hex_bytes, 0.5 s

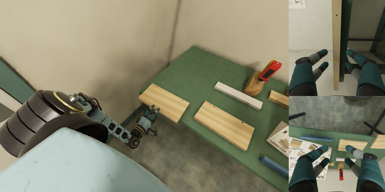R 431 353 18, 18 94 29, -84 0 54, 41, tips 19 -28 131, 19 28 131, -19 28 131, -19 -28 131. L 63 662 396, 60 0 80, 0 100 0, 43, tips 19 30 131, 19 -30 131, -19 -30 131, -19 30 131. Base. Head 42 52. Camera 670, 0 79 61, 100 0 0

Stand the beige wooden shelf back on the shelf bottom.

800800800800800800A1A8008008008008008008008008008008008008028068A08008008009C8800800800800800800800800800800800800800800800800800
